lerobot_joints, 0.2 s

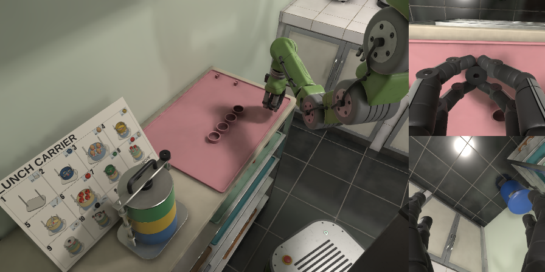R joints 32 -26 83 54 123 144 27, 409 -399 200, 0 0 -100, 42 91 0, 126, tips 18 -74 147, 18 74 147, -18 74 147, -18 -74 147. L joints -21 12 18 68 139 120 94, 511 32 53, 1 -1 -100, -41 91 -1, 1, tips 19 8 146, 18 -10 146, -18 -7 146, -18 8 146. Torso joints 825. Base. Camera -148 760 859, 59 -37 -72, -53 -85 0
{"right_j1.pos": 31.6, "right_j2.pos": -26.3, "right_j3.pos": 82.9, "right_j4.pos": 54.2, "right_j5.pos": 123.3, "right_j6.pos": 143.9, "right_j7.pos": 26.6, "right_grip.pos": 100, "right_thumb_x.pos": 18.4, "right_thumb_y.pos": -73.8, "right_thumb_z.pos": 146.7, "right_index_x.pos": 18.4, "right_index_y.pos": 73.7, "right_index_z.pos": 146.7, "right_middle_x.pos": -18.4, "right_middle_y.pos": 73.7, "right_middle_z.pos": 146.7, "right_ring_x.pos": -18.4, "right_ring_y.pos": -73.7, "right_ring_z.pos": 146.7, "left_j1.pos": -20.8, "left_j2.pos": 12.0, "left_j3.pos": 17.7, "left_j4.pos": 68.4, "left_j5.pos": 139.1, "left_j6.pos": 120.4, "left_j7.pos": 94.1, "left_grip.pos": 1, "left_thumb_x.pos": 18.6, "left_thumb_y.pos": 7.7, "left_thumb_z.pos": 146.1, "left_index_x.pos": 18.4, "left_index_y.pos": -9.6, "left_index_z.pos": 145.6, "left_middle_x.pos": -18.4, "left_middle_y.pos": -7.3, "left_middle_z.pos": 145.9, "left_ring_x.pos": -18.4, "left_ring_y.pos": 7.6, "left_ring_z.pos": 145.9, "t1.pos": 824.8, "forward.pos": 0.0, "left.pos": 0.0, "turn_left.pos": 0.0}

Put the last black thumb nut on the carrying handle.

{"right_j1.pos": 31.6, "right_j2.pos": -26.2, "right_j3.pos": 82.9, "right_j4.pos": 54.1, "right_j5.pos": 123.3, "right_j6.pos": 143.9, "right_j7.pos": 26.6, "right_grip.pos": 100, "right_thumb_x.pos": 18.4, "right_thumb_y.pos": -73.8, "right_thumb_z.pos": 146.7, "right_index_x.pos": 18.4, "right_index_y.pos": 73.6, "right_index_z.pos": 146.7, "right_middle_x.pos": -18.4, "right_middle_y.pos": 73.6, "right_middle_z.pos": 146.7, "right_ring_x.pos": -18.4, "right_ring_y.pos": -73.6, "right_ring_z.pos": 146.7, "left_j1.pos": -20.9, "left_j2.pos": 12.0, "left_j3.pos": 18.6, "left_j4.pos": 68.5, "left_j5.pos": 137.9, "left_j6.pos": 122.5, "left_j7.pos": 92.9, "left_grip.pos": 3, "left_thumb_x.pos": 18.4, "left_thumb_y.pos": 8.0, "left_thumb_z.pos": 145.9, "left_index_x.pos": 18.4, "left_index_y.pos": -11.0, "left_index_z.pos": 145.7, "left_middle_x.pos": -18.4, "left_middle_y.pos": -7.8, "left_middle_z.pos": 146.0, "left_ring_x.pos": -18.4, "left_ring_y.pos": 7.7, "left_ring_z.pos": 146.5, "t1.pos": 824.7, "forward.pos": 0.2, "left.pos": -0.1, "turn_left.pos": 0.0}
